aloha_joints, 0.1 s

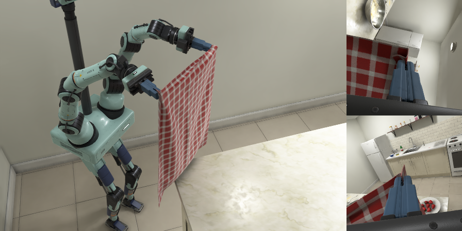R joints -22 16 4 46 -73 43 -130, 559 -266 1507, 95 -31 -3, -31 -93 -17, 2. L joints -37 22 1 46 -68 52 -50, 558 111 1470, 97 13 -18, 18 3 98, 2. Torso joints 328. Camera 1092 -1016 2235, -40 63 -67, 86 50 -4
[-0.645, 0.383, 0.025, 0.800, -1.189, 0.907, -0.875, 0.02, -0.376, 0.273, 0.066, 0.805, -1.274, 0.746, -2.266, 0.03, 0.328]

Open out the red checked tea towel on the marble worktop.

[-0.607, 0.430, -0.001, 0.787, -1.221, 0.813, -0.826, 0.00, -0.358, 0.326, 0.020, 0.805, -1.361, 0.644, -2.145, 0.00, 0.328]
